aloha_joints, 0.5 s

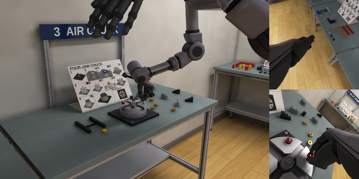R joints -13 -2 86 -25 -102 141, 212 -344 958, -1 0 -100, -77 -64 0, 9, tips 15 32 125, 22 59 126, 5 52 125, -12 43 56, -28 40 51. L joints 21 46 134 57 -113 81, 447 331 1402, -6 -50 -87, -78 -52 35, 29, tips 55 -104 74, 30 -143 97, 5 -154 102, -20 -144 98, -44 -120 88. Torso joints 768. Base. Camera 556 882 1410, -22 -93 -30, -97 23 1
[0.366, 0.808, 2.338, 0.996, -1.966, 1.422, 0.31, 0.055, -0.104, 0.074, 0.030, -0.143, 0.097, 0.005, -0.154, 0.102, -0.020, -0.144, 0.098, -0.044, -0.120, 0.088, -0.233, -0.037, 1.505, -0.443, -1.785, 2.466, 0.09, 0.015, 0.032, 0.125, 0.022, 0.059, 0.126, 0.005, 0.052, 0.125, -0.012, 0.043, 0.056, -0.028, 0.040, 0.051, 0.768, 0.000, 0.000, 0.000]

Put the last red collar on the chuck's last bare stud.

[0.366, 0.808, 2.339, 0.996, -1.966, 1.422, 0.30, 0.055, -0.104, 0.074, 0.031, -0.143, 0.097, 0.005, -0.153, 0.102, -0.020, -0.144, 0.098, -0.044, -0.122, 0.085, -0.229, -0.052, 1.440, -0.454, -1.720, 2.500, 0.00, 0.016, 0.041, 0.122, 0.021, 0.050, 0.122, 0.005, 0.051, 0.124, -0.012, 0.043, 0.056, -0.027, 0.040, 0.051, 0.768, 0.000, 0.000, 0.000]
